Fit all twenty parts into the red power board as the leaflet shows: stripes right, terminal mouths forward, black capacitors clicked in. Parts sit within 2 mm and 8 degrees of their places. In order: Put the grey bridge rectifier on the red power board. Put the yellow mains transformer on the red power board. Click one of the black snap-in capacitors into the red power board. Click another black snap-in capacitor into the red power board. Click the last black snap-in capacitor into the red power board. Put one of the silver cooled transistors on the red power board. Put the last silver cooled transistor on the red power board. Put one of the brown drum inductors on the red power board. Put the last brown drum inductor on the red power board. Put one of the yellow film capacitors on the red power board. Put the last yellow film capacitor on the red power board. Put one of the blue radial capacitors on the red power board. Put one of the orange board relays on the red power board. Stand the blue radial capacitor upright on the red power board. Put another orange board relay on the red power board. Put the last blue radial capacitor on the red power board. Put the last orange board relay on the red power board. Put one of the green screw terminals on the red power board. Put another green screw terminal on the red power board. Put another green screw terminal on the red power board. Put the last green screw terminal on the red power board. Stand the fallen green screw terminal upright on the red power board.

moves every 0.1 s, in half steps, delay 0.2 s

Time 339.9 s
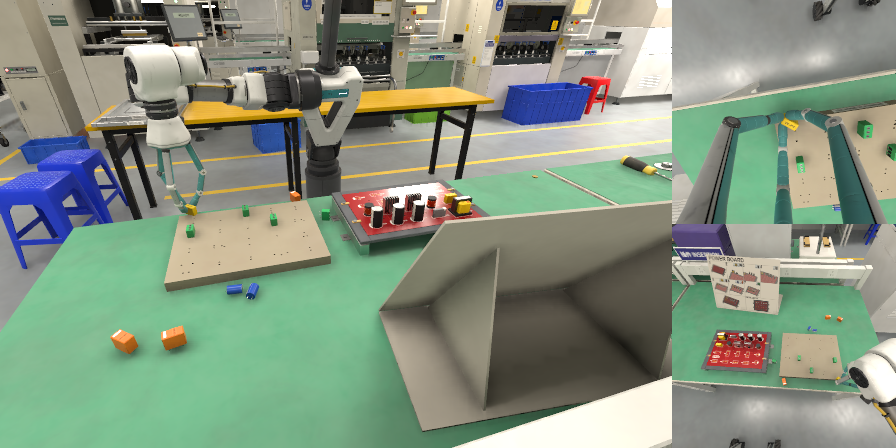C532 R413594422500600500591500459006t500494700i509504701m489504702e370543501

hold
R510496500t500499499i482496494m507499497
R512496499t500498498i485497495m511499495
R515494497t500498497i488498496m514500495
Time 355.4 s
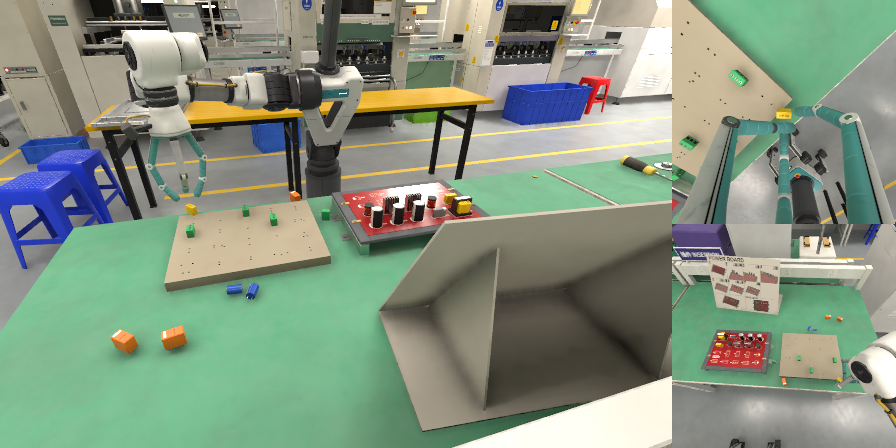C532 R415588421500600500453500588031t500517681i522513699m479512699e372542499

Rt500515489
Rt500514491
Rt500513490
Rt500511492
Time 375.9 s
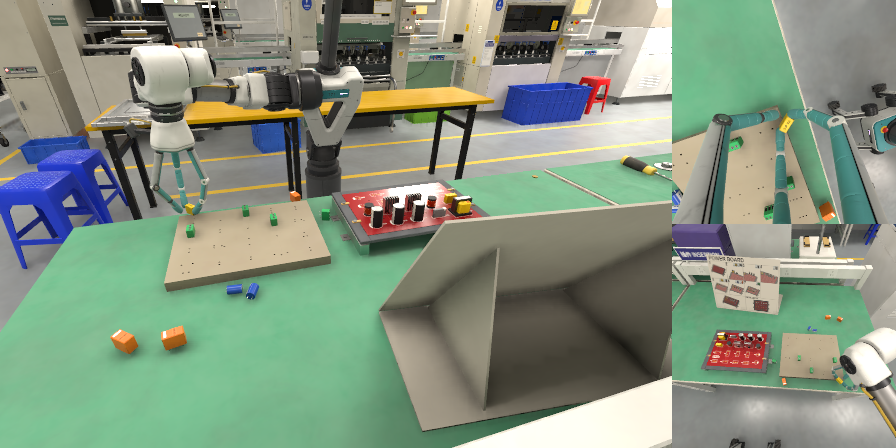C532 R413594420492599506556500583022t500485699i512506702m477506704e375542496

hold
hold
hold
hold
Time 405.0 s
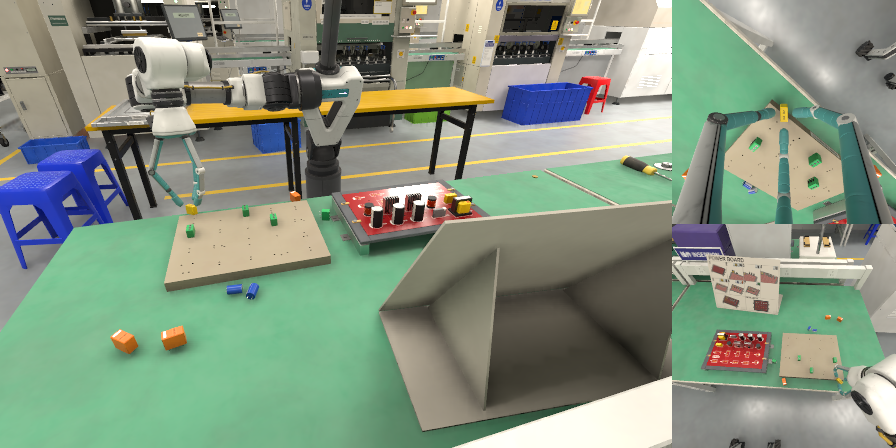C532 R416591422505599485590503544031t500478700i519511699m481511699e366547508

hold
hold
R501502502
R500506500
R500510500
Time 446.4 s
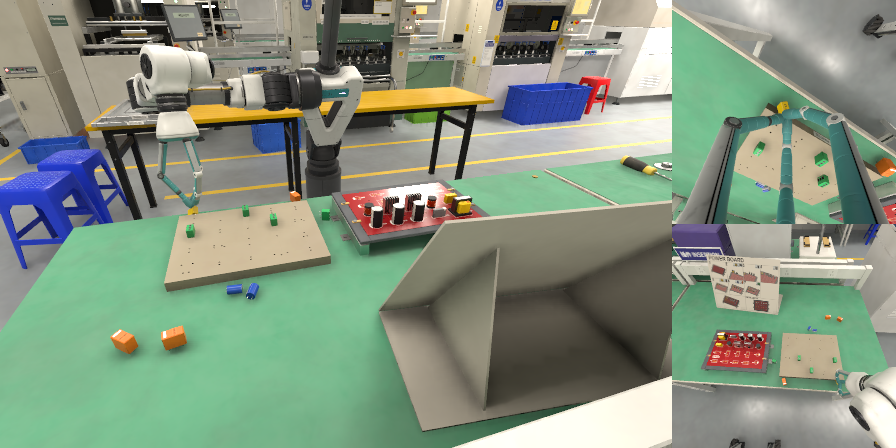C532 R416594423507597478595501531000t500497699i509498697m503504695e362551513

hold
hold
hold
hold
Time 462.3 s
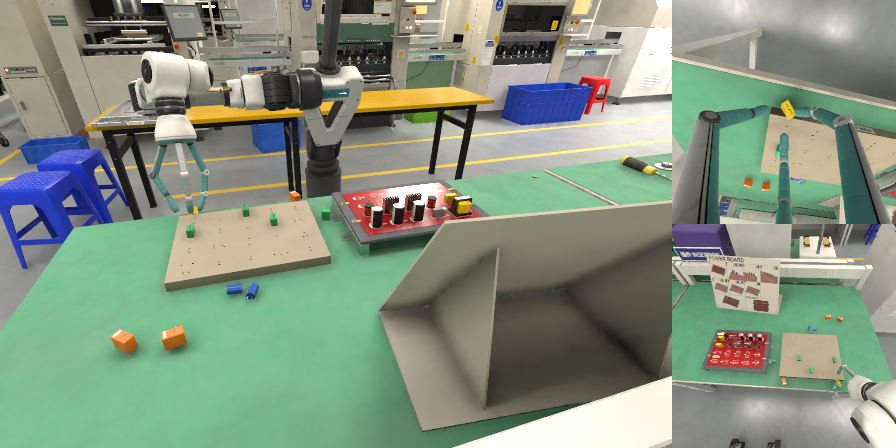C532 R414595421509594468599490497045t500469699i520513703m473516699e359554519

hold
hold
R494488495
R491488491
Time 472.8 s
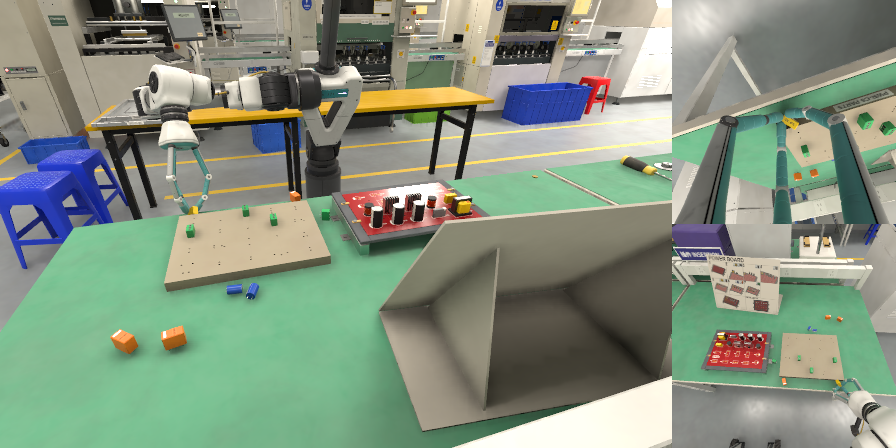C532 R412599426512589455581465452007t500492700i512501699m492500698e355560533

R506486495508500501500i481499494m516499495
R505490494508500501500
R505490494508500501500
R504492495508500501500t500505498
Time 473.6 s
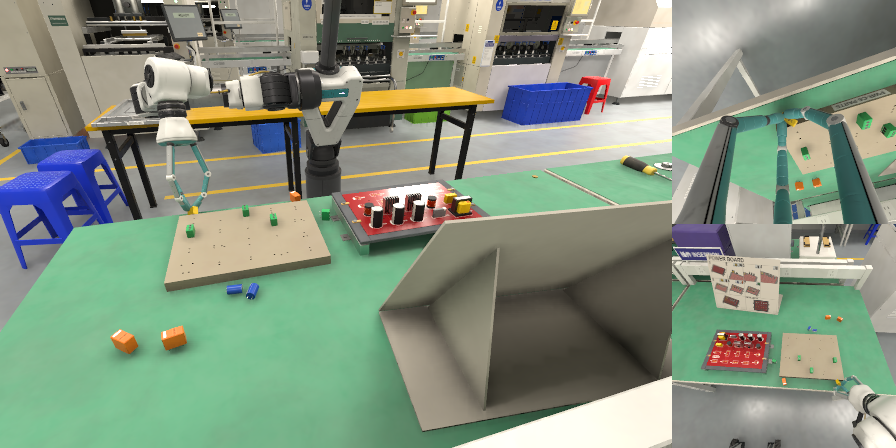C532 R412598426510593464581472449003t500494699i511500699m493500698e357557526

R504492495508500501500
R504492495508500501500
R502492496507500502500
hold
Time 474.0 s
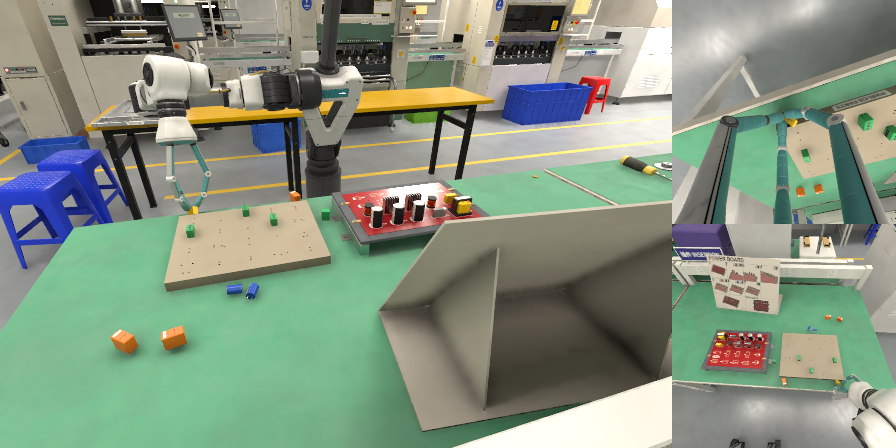C532 R412597425509595469582476448003t500493699i511500699m493500698e358555523

hold
R502494499500500500500
hold
hold
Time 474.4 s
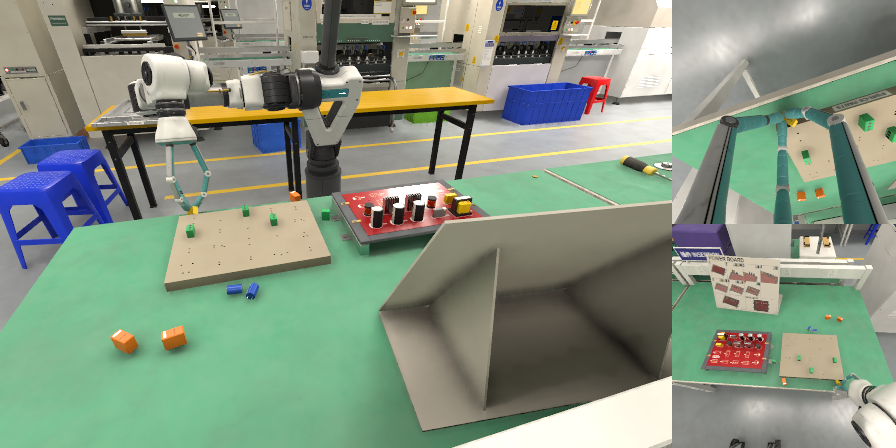C532 R412597425507596472582478447004t500493699i511501699m494501698e359554520

hold
R499492506t500504499i489499497m507499498
R499492513497498500500t500501500i501500500m500500501
R500492517491490501500t500499500i501500500m499500500
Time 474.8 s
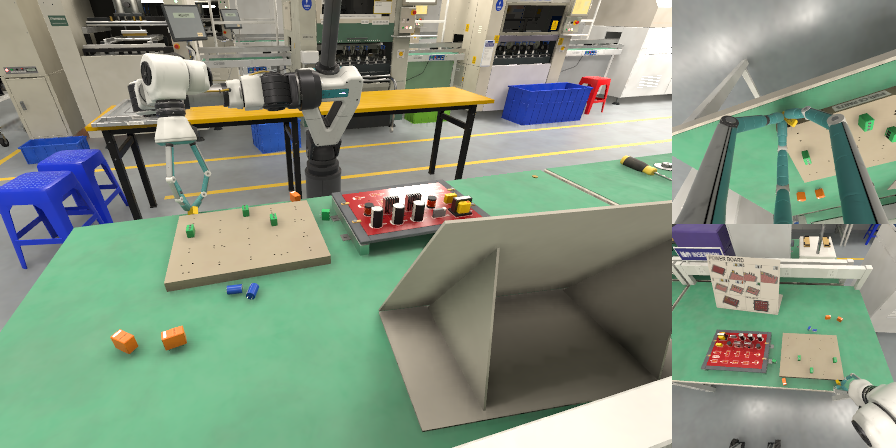C532 R412597425508596472582478447003t500493699i511501699m494501698e359554520

R503494520481478504500t500497500i502500500m499500500
R505500521469464508500t500493500i504504500m496503500
R508504521457452512500t500488500i508508500m490508500
R509504523452448515500t500484500i511510500m485513500
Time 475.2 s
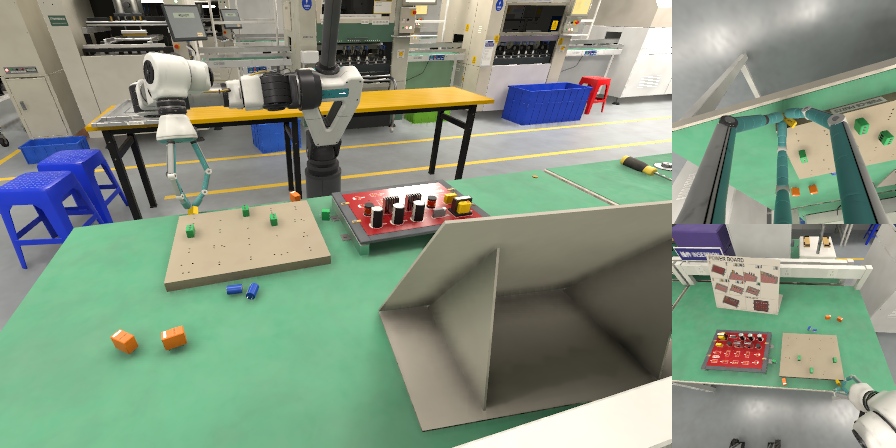C532 R412596427509594467586476454007t500491699i512502700m492501699e358555523

R511504522453450517500i508508500m487511500e481546596
R510502517461460514500e488544578
R507502512471470511500m499501501e495532561
R506498508480482507500m502499501e495520541
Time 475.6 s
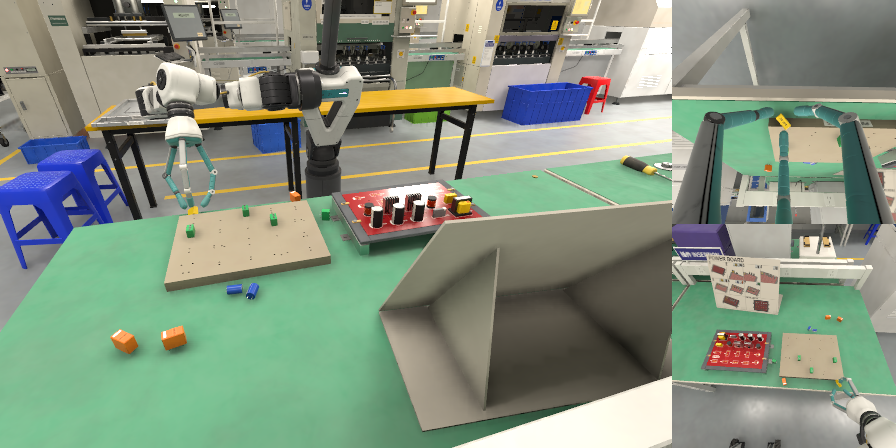C532 R414597429513584448596476486039t500475699i523512700m476514699e354561538

hold
hold
hold
hold
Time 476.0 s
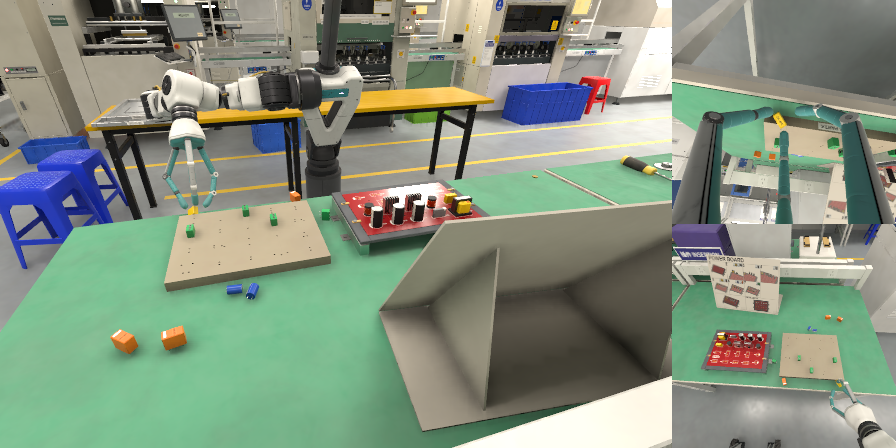C532 R415597429516579440598479498040t500474699i523513700m477513700e353565546

Rt500495500i488494500m496502500
Ri486493500
Ri486492500
hold
hold
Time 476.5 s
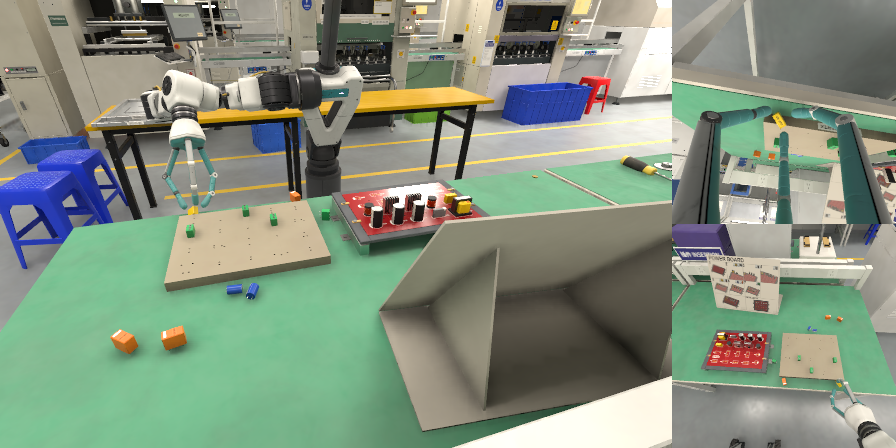C532 R415597429516578440598479499038t500470699i514508700m475515700e353565546

hold
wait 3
R500500497
R502504493
R503508490
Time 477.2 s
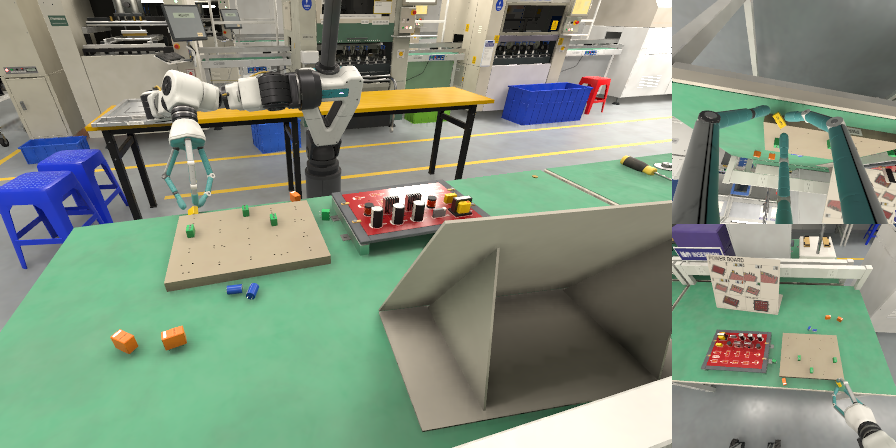C532 R415597429516578440598479498034t500469699i507504700m473515700e353565546

R505508489
R505506489500500500500
R503504490
R502502493
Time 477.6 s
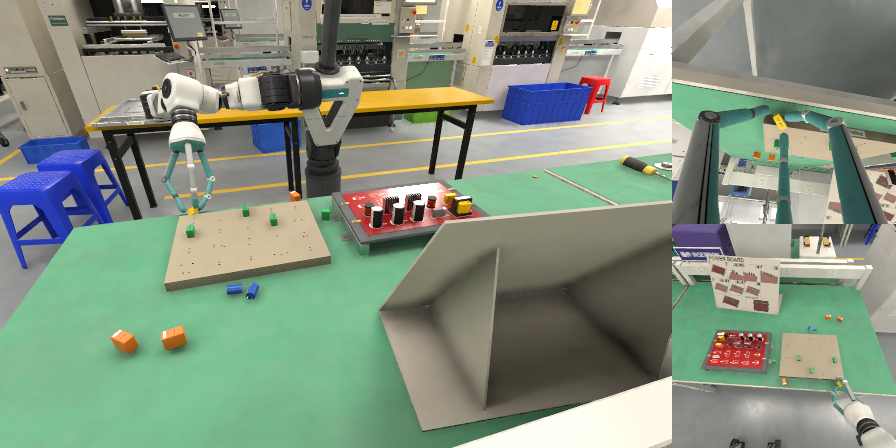C532 R415599428516578440598479498034t500469699i507504700m473515700e353565545

R503500498
hold
hold
hold
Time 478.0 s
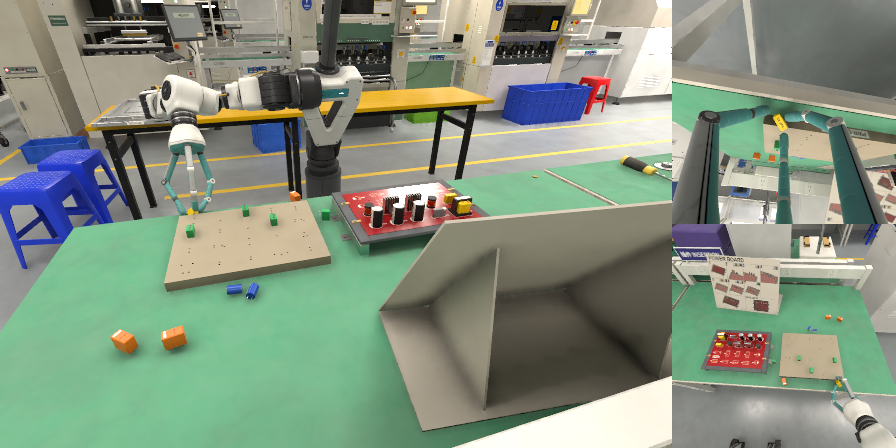C532 R415599426516579440598479498034t500469699i507504700m473515700e353564544

R500498503
R497500502
R496498501
R496496501
R496492498
R496492498
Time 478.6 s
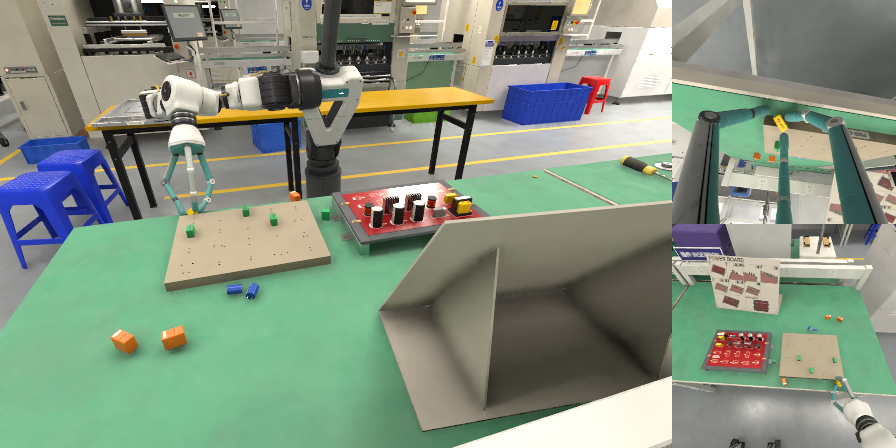C532 R415600426516579440598479498034t500469699i507504700m473515700e353564544

R496490495
R496488495
R495488494
R495488494i497499498
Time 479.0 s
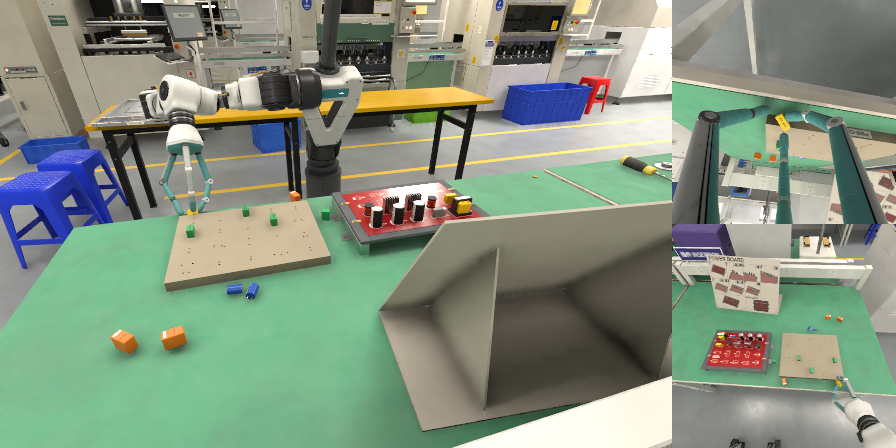C532 R414599426516579440598479498034t500469699i508504700m473515700e353564544

R495488494i494498497
R495486494i489497495
R494486492i483494493
R494486492i476492491
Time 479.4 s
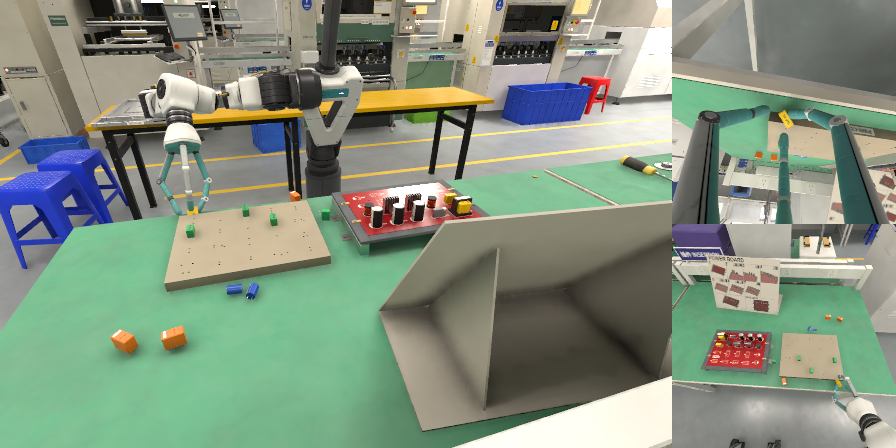C532 R413598424516579441598478498038t500469699i513507701m473515700e353564543

R493484490
R493482490i474492491
R492482489
R492482489
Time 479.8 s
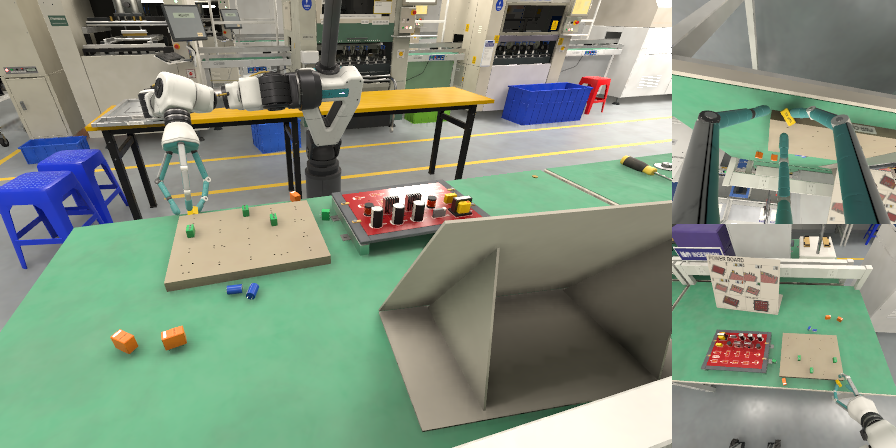C532 R413598424517579441598478499040t500469699i516508701m473515700e353563542

R492482489
R493480488
R493480488
R493482488
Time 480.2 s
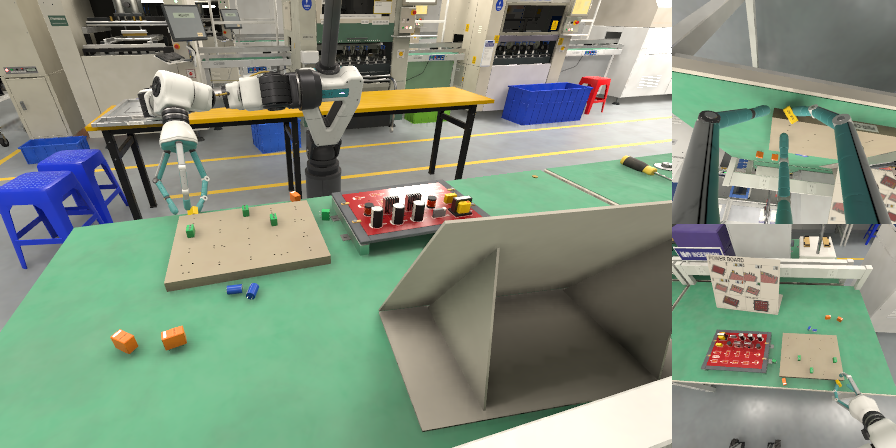C532 R412597423517579441598479499043t500469699i521510703m473515700e353563541

R492482489
R492482489
hold
hold
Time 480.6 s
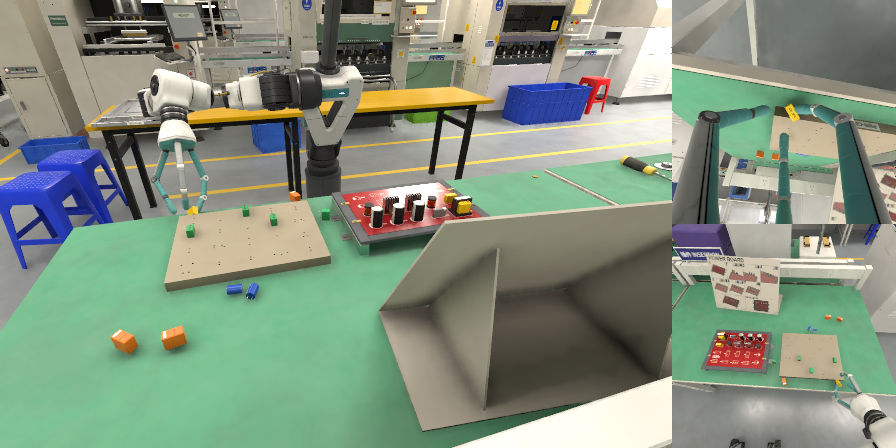C532 R412596422517580442598479499046t500469699i524511703m473515700e353563541

Ri464488488
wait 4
R494482492
R494480492
R493478490
R493478490
R493476490i467489490
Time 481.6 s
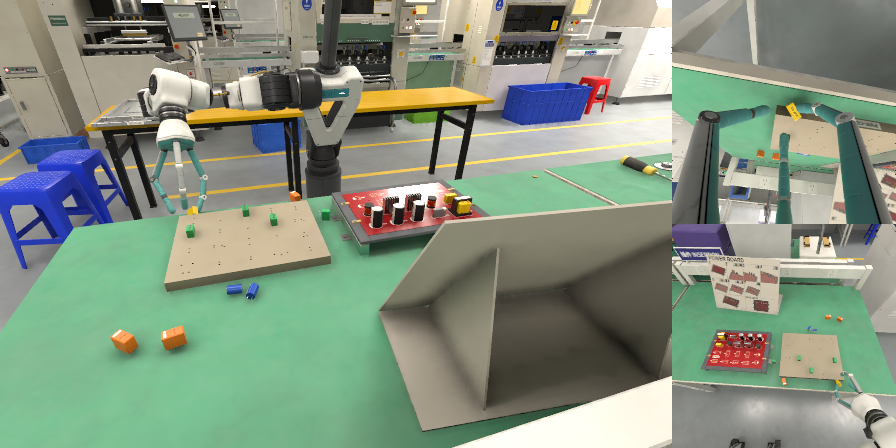C532 R411596422517580442598479499048t500469699i527512704m473515700e353563540

R494476492
R494474492
R495474494
R495474494
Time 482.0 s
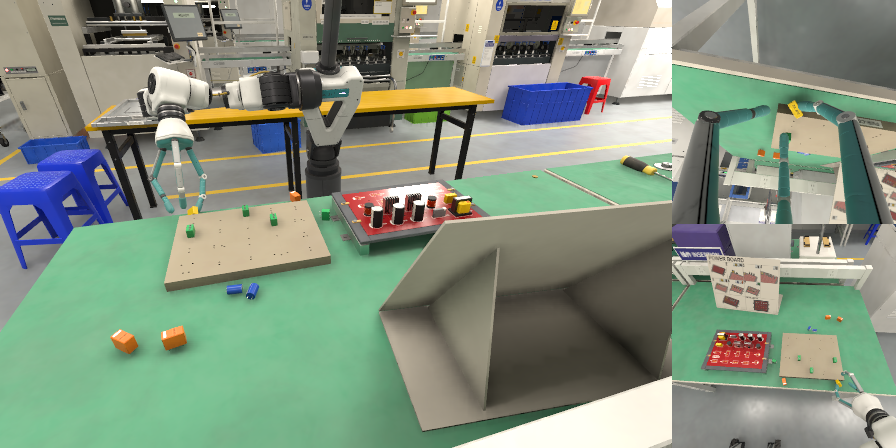C532 R411595421517580442598479499051t500469699i531513704m473515700e353562540

R495474494i467489492
R494472495
R494472495
Ri464489491
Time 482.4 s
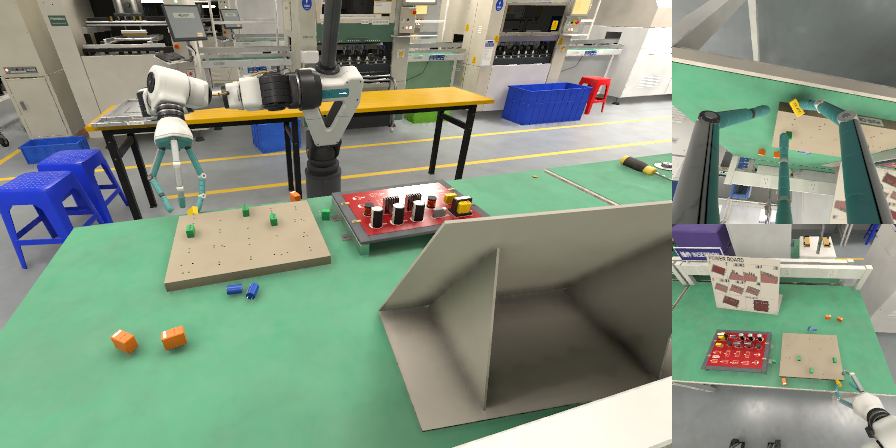C532 R411594421516579442598479499053t500469699i535513705m473515700e353562540

hold
hold
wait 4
R497482500494500499500
R500486503492500499500
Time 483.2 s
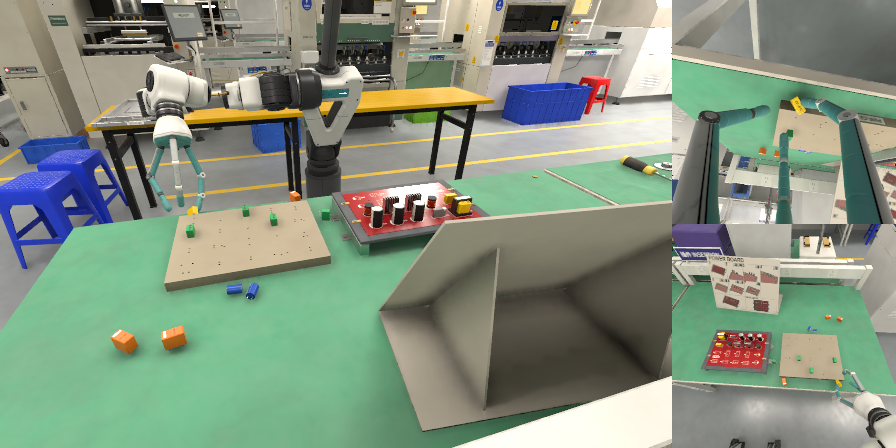C532 R411593420516579441598479499055t500469699i538514706m473515700e354562539

R500492507488500497500
R503498510485500496500e496520532
R502504513484500495500e498524538
R505508514482498496500
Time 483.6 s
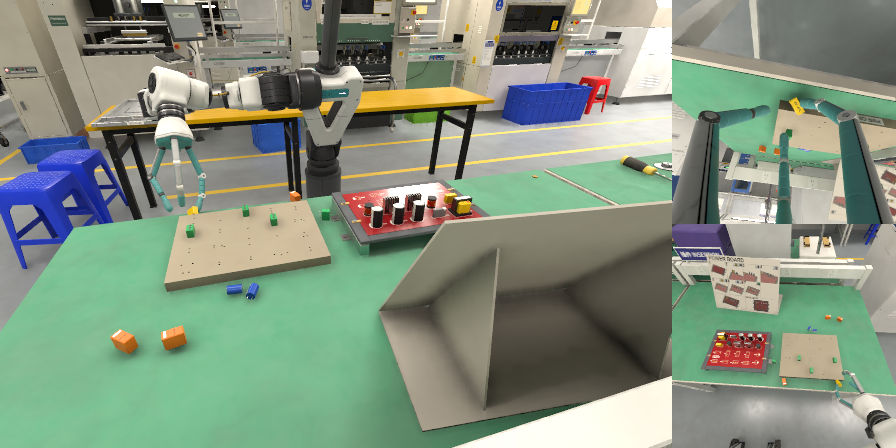C532 R411594421517577439598478500053t500469699i535513705m473515700e353563541

R504508512482498496500
R505508511485498496500i471490492
R504508509486500498500i473491492
R503508508488500497500i474491492
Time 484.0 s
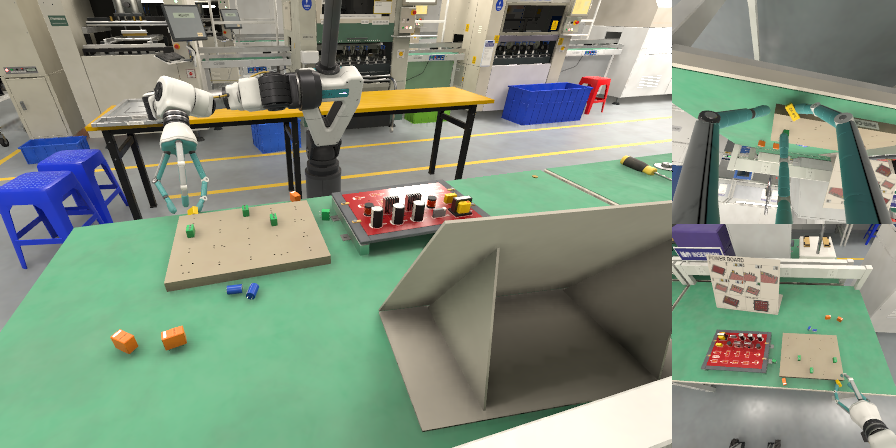C532 R412596423519571433597476502045t500469699i524511703m473515700e353567548

R502504506i474492492
Ri475491491
Ri475491491
Ri475491490
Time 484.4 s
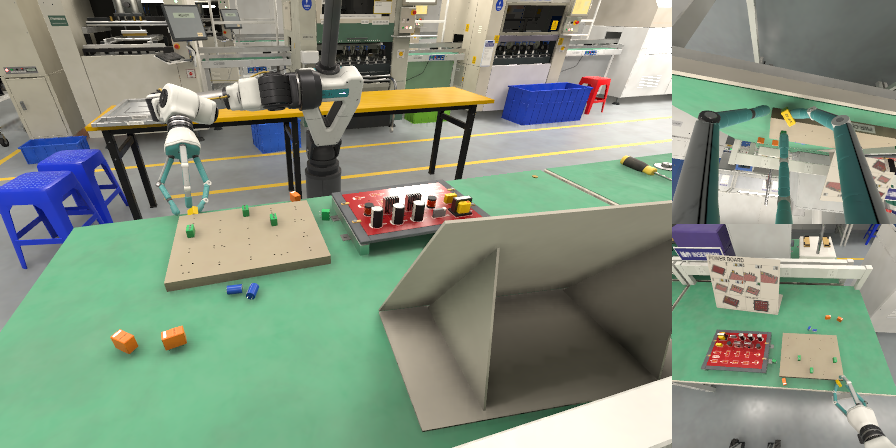C532 R413598424521567429597475504040t500469699i515509701m473515700e352568554

Ri474491490
Ri473491489
Rt500513502i491495497m514492501
Ri478486490
Rt500514501m514492500
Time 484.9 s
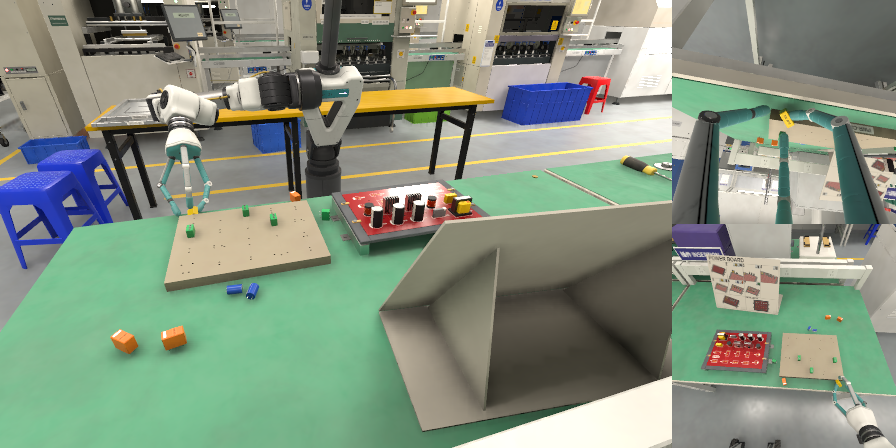C532 R413598425521567429597474504038t500470699i512509700m474515700e352569554

Rt500512498i477487490m509495498
Rm506497499
Rt500506499m507496499
Rt500508499m509495498
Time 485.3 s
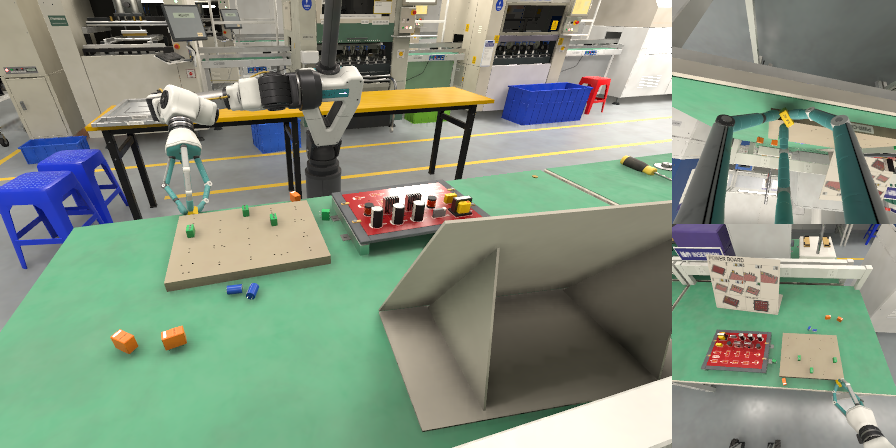C532 R413598424521567429597474504014t500487700i513507700m489506700e353569554

Rt500510498m511495497
Rt500511497m511497496
Rt500511496m510499496
Rm508501496
hold
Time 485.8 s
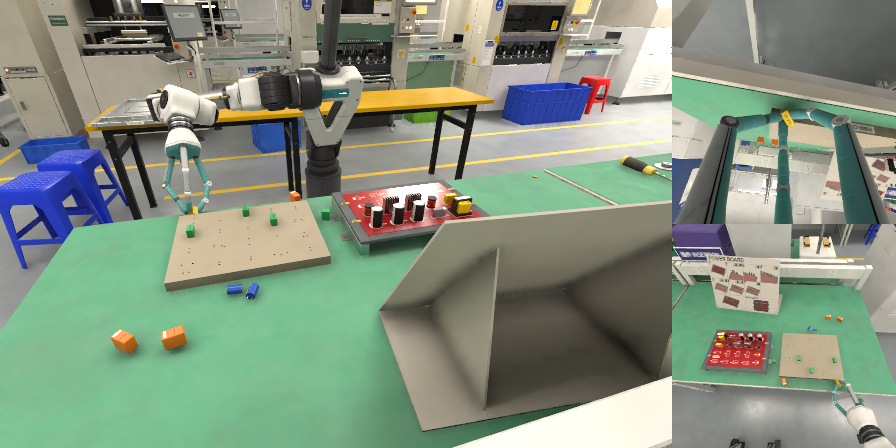C532 R413598424521567429597474504007t500493700i514508700m494502699e353569554

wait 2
R499490498501500502500
R500488497504500502500
R502486496507500502500
R504484495510500503500
R504484495510500503500
